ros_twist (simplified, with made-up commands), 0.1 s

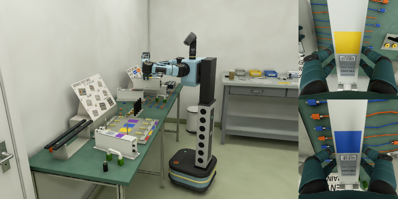R 519 -118 107, 0 0 -100, -24 97 0, 51, tips 19 -33 131, 19 34 131, -19 34 131, -19 -33 131. L 473 126 243, 0 0 -100, -34 94 0, 51, tips 19 32 130, 19 -35 131, -19 -35 131, -19 32 131. Base. Camera -706 2049 725, 49 -82 -30, -86 -51 -1

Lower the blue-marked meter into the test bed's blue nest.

right_twist: {linear: {x: 0.010, y: -0.011, z: 0.153}, angular: {x: 0.02, y: 0.00, z: -0.26}}
right_gripper: {position: 0.036}
right_thumb: {thumb_x: 0.000, thumb_y: 0.000, thumb_z: 0.000}
right_index: {index_x: 0.000, index_y: 0.000, index_z: 0.000}
right_middle: {middle_x: 0.000, middle_y: 0.000, middle_z: 0.000}
right_ring: {ring_x: 0.000, ring_y: 0.000, ring_z: 0.000}
left_twist: {linear: {x: -0.008, y: 0.157, z: 0.026}, angular: {x: -0.01, y: -0.01, z: -0.17}}
left_gripper: {position: 0.036}
left_thumb: {thumb_x: 0.000, thumb_y: 0.000, thumb_z: 0.000}
left_index: {index_x: 0.000, index_y: 0.000, index_z: 0.000}
left_middle: {middle_x: 0.000, middle_y: 0.000, middle_z: 0.000}
left_ring: {ring_x: 0.000, ring_y: 0.000, ring_z: 0.000}
cmd_vel: {linear: {x: 0.000, y: 0.000}, angular: {z: 0.00}}
